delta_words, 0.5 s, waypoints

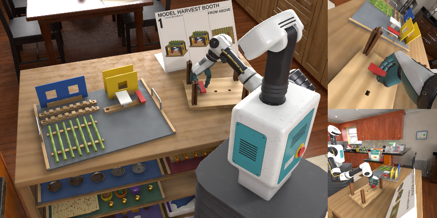R 155 1020 1391, 8 99 -6, -99 7 -15, 19, tips 15 27 124, 21 61 126, 4 61 126, -12 61 122, -28 58 109. Base. Camera 1076, -1 64 77, 100 2 0

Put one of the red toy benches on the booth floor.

R down 8 tipaway 0 close 15t501519494i499488496m500496499r501497499l500500500 B500500500
